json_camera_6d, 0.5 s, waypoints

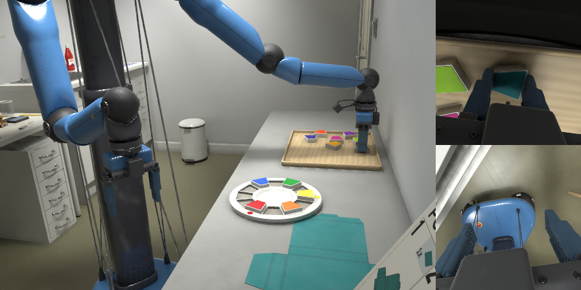R -187 129 855, 6 94 32, -83 23 -51, 94. L 489 2 1287, 6 95 32, -36 32 -88, 40. Camera 474, -6 -94 -32
{"right": {"position": [-0.187, 0.129, 0.855], "rotation": [0.553, 0.237, -0.798, -0.831, 0.228, -0.508], "gripper": 0.094}, "left": {"position": [0.489, 0.002, 1.287], "rotation": [0.931, 0.063, -0.360, -0.360, 0.320, -0.876], "gripper": 0.040}}

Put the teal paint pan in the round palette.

{"right": {"position": [-0.187, 0.128, 0.855], "rotation": [0.553, 0.237, -0.799, -0.831, 0.228, -0.508], "gripper": 0.094}, "left": {"position": [0.478, -0.044, 1.268], "rotation": [0.909, 0.086, -0.408, -0.413, 0.315, -0.854], "gripper": 0.034}}
